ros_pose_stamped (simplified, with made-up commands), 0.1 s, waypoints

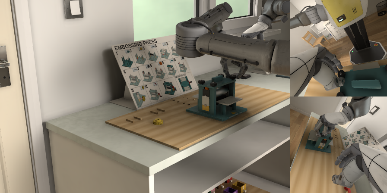R 566 -254 956, 1 0 -100, 51 86 1, 29, tips 15 28 134, 25 73 135, 7 73 135, -11 43 71. L 528 -51 915, 1 1 -100, 91 41 1, 23, tips 15 -31 134, 25 -71 135, 7 -69 135, -11 -47 60. Base. Camera -283 1229 1281, 69 -67 -29, -70 -71 -3
right_pose: {position: {x: 0.5658, y: -0.2541, z: 0.9558}, orientation: {x: 0.265, y: 0.964, z: 0.003, w: 0.002}}
right_gripper: {position: 0.0294}
right_thumb: {thumb_x: 0.0148, thumb_y: 0.0276, thumb_z: 0.1337}
right_index: {index_x: 0.0255, index_y: 0.0732, index_z: 0.1354}
right_middle: {middle_x: 0.0069, middle_y: 0.0733, middle_z: 0.1351}
right_ring: {ring_x: -0.0111, ring_y: 0.0433, ring_z: 0.0709}
left_pose: {position: {x: 0.5283, y: -0.0509, z: 0.9148}, orientation: {x: 0.541, y: 0.841, z: 0.006, w: 0.000}}
left_gripper: {position: 0.0232}
left_thumb: {thumb_x: 0.0153, thumb_y: -0.0306, thumb_z: 0.1338}
left_index: {index_x: 0.0250, index_y: -0.0709, index_z: 0.1351}
left_middle: {middle_x: 0.0071, middle_y: -0.0691, middle_z: 0.1346}
left_ring: {ring_x: -0.0108, ring_y: -0.0465, ring_z: 0.0605}
base: {forward: 0.0000, left: 0.0000, turn_left: 0.000}

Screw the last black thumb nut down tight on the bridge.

right_pose: {position: {x: 0.5653, y: -0.2544, z: 0.9561}, orientation: {x: 0.267, y: 0.964, z: 0.002, w: 0.002}}
right_thumb: {thumb_x: 0.0149, thumb_y: 0.0276, thumb_z: 0.1338}
right_index: {index_x: 0.0259, index_y: 0.0729, index_z: 0.1349}
right_middle: {middle_x: 0.0069, middle_y: 0.0736, middle_z: 0.1353}
right_ring: {ring_x: -0.0111, ring_y: 0.0432, ring_z: 0.0704}
left_pose: {position: {x: 0.5283, y: -0.0500, z: 0.9148}, orientation: {x: 0.328, y: 0.945, z: 0.002, w: 0.000}}
left_gripper: {position: 0.0258}
left_thumb: {thumb_x: 0.0155, thumb_y: -0.0298, thumb_z: 0.1336}
left_index: {index_x: 0.0250, index_y: -0.0726, index_z: 0.1351}
left_middle: {middle_x: 0.0070, middle_y: -0.0706, middle_z: 0.1345}
left_ring: {ring_x: -0.0107, ring_y: -0.0458, ring_z: 0.0608}
base: {forward: -0.0001, left: -0.0001, turn_left: 0.000}
